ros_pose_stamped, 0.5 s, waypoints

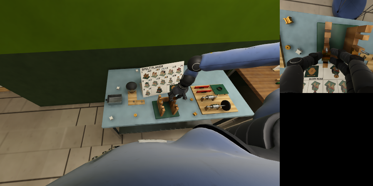R 489 -391 152, 7 1 -100, 7 100 1, 20, tips 0 -23 176, 15 20 177, -15 20 178. Base. Camera 124 -24 896, 53 -11 -84, -20 -98 0
pose: {position: {x: 0.4893, y: -0.3909, z: 0.1515}, orientation: {x: 0.034, y: 0.999, z: 0.006, w: 0.033}}
gripper: {position: 0.0203}
thumb: {thumb_x: 0.0000, thumb_y: -0.0226, thumb_z: 0.1763}
index: {index_x: 0.0152, index_y: 0.0204, index_z: 0.1774}
middle: {middle_x: -0.0152, middle_y: 0.0199, middle_z: 0.1784}
base: {forward: 0.0000, left: 0.0000, turn_left: 0.000}

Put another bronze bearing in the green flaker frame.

pose: {position: {x: 0.4896, y: -0.3908, z: 0.1439}, orientation: {x: 0.034, y: 0.999, z: 0.005, w: 0.030}}
gripper: {position: 0.0052}
thumb: {thumb_x: 0.0000, thumb_y: -0.0130, thumb_z: 0.1729}
index: {index_x: 0.0152, index_y: 0.0144, index_z: 0.1762}
middle: {middle_x: -0.0152, middle_y: 0.0116, middle_z: 0.1757}
base: {forward: 0.0000, left: 0.0008, turn_left: 0.000}
